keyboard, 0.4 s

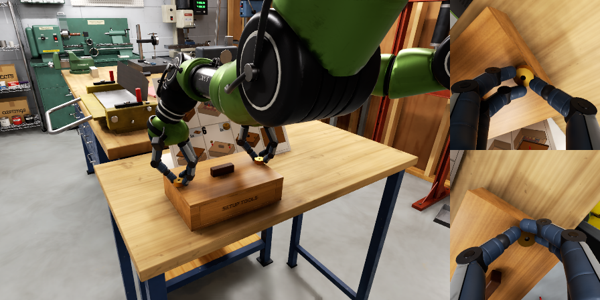R 93 340 713, 13 99 -4, 93 -14 -35, 7, tips 0 -14 145, 12 2 142, -12 19 147. L -107 341 598, 14 99 -3, -97 14 19, 8, tips 0 14 143, 12 -19 147, -12 -4 142. Base. Camera 427, 0 41 91, 100 0 0

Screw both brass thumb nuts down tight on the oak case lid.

R> x7 L> r1 e12 x8 thumb 0 1 1 index 0 1 -2 middle 0 -3 2
